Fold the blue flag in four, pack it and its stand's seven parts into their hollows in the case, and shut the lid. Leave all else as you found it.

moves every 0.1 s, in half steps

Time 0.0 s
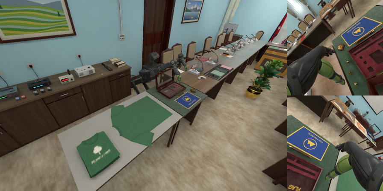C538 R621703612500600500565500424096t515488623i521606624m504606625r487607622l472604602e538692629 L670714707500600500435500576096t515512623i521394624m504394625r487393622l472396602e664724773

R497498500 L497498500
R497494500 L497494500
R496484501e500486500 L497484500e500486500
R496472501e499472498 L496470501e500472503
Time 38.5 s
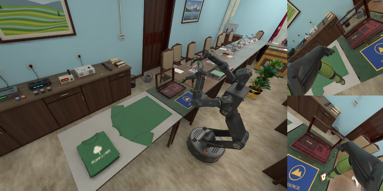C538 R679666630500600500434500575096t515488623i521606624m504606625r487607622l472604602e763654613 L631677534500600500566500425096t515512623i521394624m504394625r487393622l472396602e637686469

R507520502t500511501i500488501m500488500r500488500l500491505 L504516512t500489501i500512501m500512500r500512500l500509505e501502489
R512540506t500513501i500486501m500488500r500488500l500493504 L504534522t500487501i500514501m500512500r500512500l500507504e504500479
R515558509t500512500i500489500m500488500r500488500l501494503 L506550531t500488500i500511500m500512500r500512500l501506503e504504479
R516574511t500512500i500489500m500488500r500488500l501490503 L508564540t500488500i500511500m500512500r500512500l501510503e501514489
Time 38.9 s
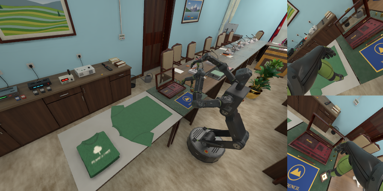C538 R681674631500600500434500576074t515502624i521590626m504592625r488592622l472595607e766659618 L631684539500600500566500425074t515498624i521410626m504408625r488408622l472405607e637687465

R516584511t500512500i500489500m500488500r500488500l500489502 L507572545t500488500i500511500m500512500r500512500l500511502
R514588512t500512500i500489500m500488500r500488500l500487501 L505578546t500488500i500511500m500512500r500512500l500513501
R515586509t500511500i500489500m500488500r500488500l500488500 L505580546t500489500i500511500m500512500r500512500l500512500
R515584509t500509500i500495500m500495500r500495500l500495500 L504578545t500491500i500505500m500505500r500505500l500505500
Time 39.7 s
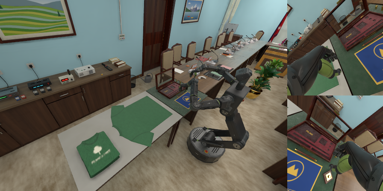C538 R686712636500600500434500576034t515522624i521571625m504572625r488572622l473574609e777679628 L633719559501600500566499425034t515478624i521429625m504428625r488428622l473426609e637700471

R515588509 L505578546t499500500
R516586511t500499500 L503576546t500501500
R515586513 L503576546
R514586515 L501576544
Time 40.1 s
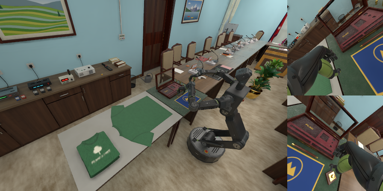C538 R689732639500600500434500575034t515522624i521571626m504572625r488572622l473574609e782689630 L633736570501600500566499425034t515478624i521429626m504428625r488428622l473426609e637708478

R513586513 L503574543
R514584512 L507574545
R516584511 L509574548
R516584511 L508574547
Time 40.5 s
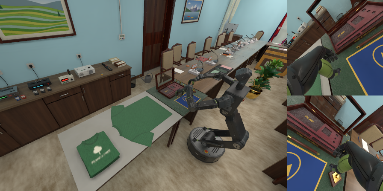C538 R691751641500600500434501575034t515522624i521571626m504572625r488572622l473574609e785698631 L634754580501600500566499425034t515478624i521429626m504428625r488428622l473426609e640716486

R515584509 L506572544
R510576507 L505566536
R511564504 L506556531
R510544503 L504540522
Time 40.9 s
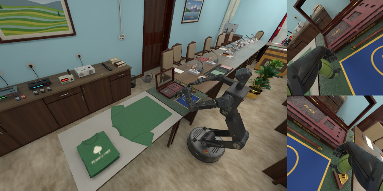C538 R694769643500600500434501575034t515522624i521571626m504572625r488572622l473574609e786706630 L635769589501600500566499425034t515478624i521429626m504428625r488428622l473426609e643723493

R507524502 L503524513
R503510498 L500510507
R500502497
hold
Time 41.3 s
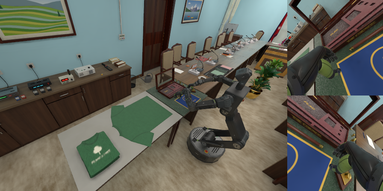C538 R694773644500600500434500575034t515522624i521571626m504572625r488572622l473574609e786708630 L635772591500600500566500425034t515478624i521429626m504428625r488428622l473426609e644725495

hold
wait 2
R502496499 L502496499
R502494499 L502494496
Le497492502
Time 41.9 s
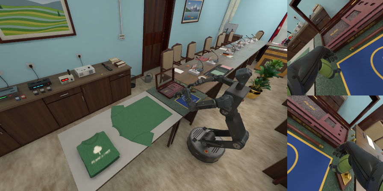C538 R694772644500600500434500575034t515522624i521571626m504572625r488572622l473574609e786708630 L635772591500600500566500425034t515478624i521429626m504428625r488428622l473426609e644725495

hold
hold
hold
R503500498 L502500499
R503504498 L503504500
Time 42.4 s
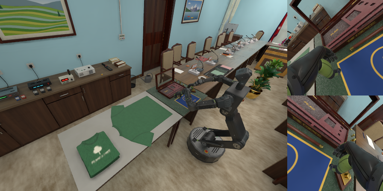C538 R694772644500600500434500575034t515522624i521571626m504572625r488572622l473574609e786708630 L635772591500600500566500425034t515478624i521429626m504428625r488428622l473426609e644724495

R502510499501498502500 L503510500501500502500
R500514497 L502514499
R503518498501500502500 L500518497
R503522498 L500520497501500502500
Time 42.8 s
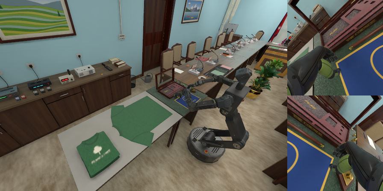C538 R695776643499600500434499575034t515522624i521571626m504572625r488572622l473574609e787709629 L635775591500600501566501425034t515478624i521429626m504428625r488428622l473426609e645726495

R502524499 L502524499
R500522497501500502500 L504522499
R500520497 L503520498501500502500
R500518497 L500518497
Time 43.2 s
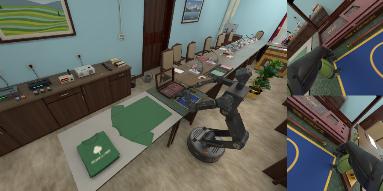C538 R695781643499600501434499575034t515522624i521571626m504572625r488572622l473574609e786712629 L635781591499600501566502425034t515478624i521429626m504428625r488428622l473426609e646728495

R500510497 L502512499
R500506497501500502500 L502504499
L502500499
hold
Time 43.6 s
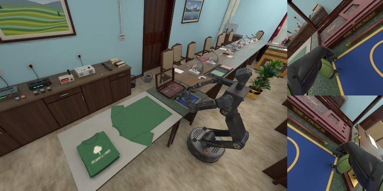C538 R694783643498600501434498575034t515523624i521571626m504572625r488572622l473574609e786713628 L635783591499600501566502425034t515478624i521429626m504428625r488428622l473426609e646729494

hold
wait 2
R505500496t500504501i500494500m500495500r500495500l500495500 L505498496t500496501i500506500m500505500r500505500l500505500
R508500494 L507498492
R508500494t500504500i500494500m500495500r500495500l500495500 L507498492t500496500i500506500m500505500r500505500l500505500
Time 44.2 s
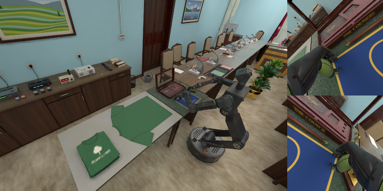C538 R695783642498600501434498575025t515527625i521566626m504567625r488568622l472569609e786713628 L636783590499600501566502425025t515474625i521434626m504433625r488432622l472431609e646729494

R507502492t500505500i500494500m500495500r500495500l500495500 L507498492t500495500i500506500m500505500r500505500l500505500
R507500492t500505500i500494500m500495500r500495500l500495500 L507498492t500495500i500506500m500505500r500505500l500505500
R510500493i500493500m500495500r500494500l500495500 L507498492t500496500i500507500m500505500r500505500l500505500
R508500494t500504500i500493500m500495500r500494500l500495500 L507498492t500496500i500507500m500505500r500505500l500505500
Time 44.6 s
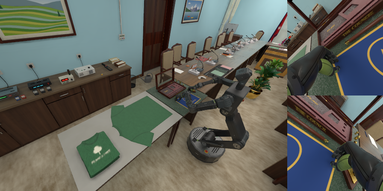C538 R696783641498600501434498575012t515533624i521558626m504561625r488561622l472563609e788713629 L637783589499600501566502425013t515468624i521442626m504439625r488438622l472437609e646729493

R507500492t500504500i500493500m500495500r500494500l500495500 L507498492t500496500i500507500m500505500r500505500l500505500
Rt500504500i500493499m500495500r500494500l500495500 Lt500496500i500507499m500505500r500505500l500505500
Rt500504500i500492498m500494500r500494500l500495500 Lt500495500i500508499m500505500r500505500l500505500
Rt500504500i500493498m500494500r500494500l500495500 Lt500495500i500506499m500506500r500505500l500505500
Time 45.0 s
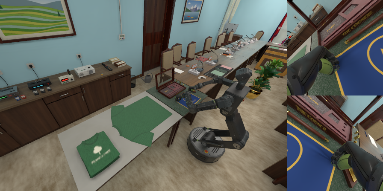C538 R697783640498600501434498575000t515537624i521550625m504554626r487553622l472557609e788714629 L638783588499600501566502425000t515463625i521450625m504446626r488445622l472443609e646730492

Rt500505500m500494500r500494500l500494500 Lt500495500i500504499m500506500r500506500l500505500
Rt500505500m500494500r500495500l501494500 Lt500494500m500506500r500506500l500506500
R500500500t500507500l501495500 Lt500493499m500505499r500506500l500505500
Rt500508499m500497499 L500500500t500491499
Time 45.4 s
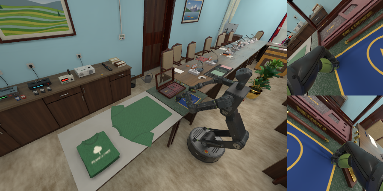C538 R697783640498600501434498575000t515539626i521549625m504548626r487547622l473550610e788714629 L638783588499600501566502425000t515461626i521452625m504452625r487452622l472450609e646730492

Ri499500500 L500502500m500501500
Rt501509497i499497499m500497499 Lt501491497i499504498m500502499
Rt501512495i499494498m500496498 Lt501487495i499506498m500503499
R500500500t501513495i499493497 Lt501483495i499507497m500504498
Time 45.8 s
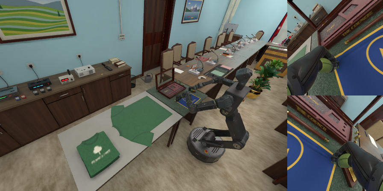C538 R697783640498600501434498575000t515542625i521551626m504547625r487547622l473549609e788714629 L638783588499600501566502425000t514460625i521452625m504453625r487453622l472451609e646730492

hold
hold
Lt502486495
hold
hold
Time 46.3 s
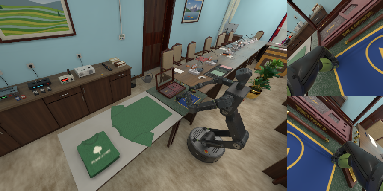C538 R697783640498600501434498575000t514543625i520551626m503546625r487547622l473549609e788714629 L638783588499600501566502425000t514458625i521450625m503453625r487453622l472451609e646730492

R502496499 L502498499
R502494499t502518493i500489496m501496498 L502494499t503479492i498512495m501505497
R502486499t504527487i499484493m501493496 L502488499t504470487i498517492m502508496
R503480498t504528486i498483493 L502482499t504469486i498519492
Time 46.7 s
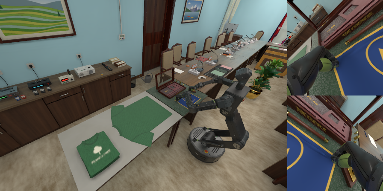C538 R697781640498600501434498575000t514546623i522551626m503545625r487547622l473549609e788713629 L638781588499600501566502425000t515456625i520449626m505453626r487453622l472451609e646729492

R505478496 L502480496
R503480498 L504480495t503470486m499509495
R502484499 L503484498
R499488498 L502490499t499500499i498499500m497497499r500496500l501496500
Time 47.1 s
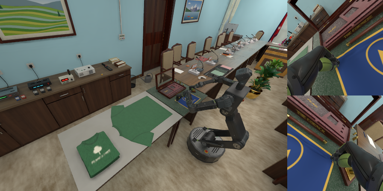C538 R697778640498600502434498575000t514549622i524549625m503545624r487547622l473549609e789711629 L638778588499600501566502425000t516457625i523450626m508452626r487453622l472451609e645728492

Rt504523489 L502494499
Rt501494502i497501500m501505501r500504500l500504500 Lt499500499
Rt501494502 Lt502483493i499510496m499503498
Lt503475489i499514494m500506497
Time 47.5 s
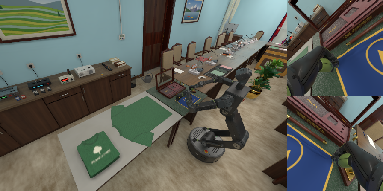C538 R697778640498600501434498575000t514547623i522553626m504548625r487551622l473552609e789711629 L638778588499600501566502425000t514456624i521449626m504450625r487449622l473447609e645728492

Rt502507497i498491497m501500499 Lt503476489
Rt502512495i498488495m501498498 Lt503480491i498513495m501505498
Rt502512495 Lt503482492i497512495
Rt502513495i499487495 Lt503484493i497511495m501504498
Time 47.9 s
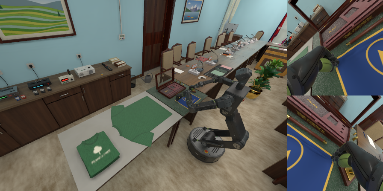C538 R697778640498600501434498575000t514549623i521554626m504548624r487551622l473553609e789711629 L638778588499600501566502425000t514454623i521448626m504450625r487449622l473447609e645728492

Rt503517492i499485494m500496498 Lt503486495i498510496
Rt503515493m500496498 Lt503484493i499512495
Rt502511495i497488495m500497499 Lt503483493
Lt503484493
hold
Lt503484493
hold
Lt503483493
hold
Lt503484493
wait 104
R505498496t502509496i498490496m500499499r500501500l500501500 L503498498t503485494i500511496m500504498r500499500l499499500
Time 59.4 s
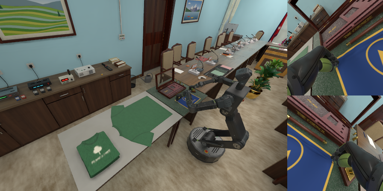C538 R697778640498600501434498575000t514549622i523553626m504548625r487551622l473553609e789711629 L638778588499600501566502425000t514454624i521448626m504450625r487449622l473447609e645728492

R508498494t501495500i499502499m500509501r499510501l498510502 L506498495t502500498i500498499m499492500r499490501l498490502
R513498490t501474503i500521501m499523502r499525501l498522502 L511498489t501523502i501478502m499479502r500479501l497478502
R515498486t501464503i501529501m500534503r500528500l499525500 L513498485t501532502i501469500m500468502r500470500l500474500e497496490
R515498481t500468501i499519499m500523500r501517499 L515500481500498500500t500531501i499480499m500478500r501479499e496496488
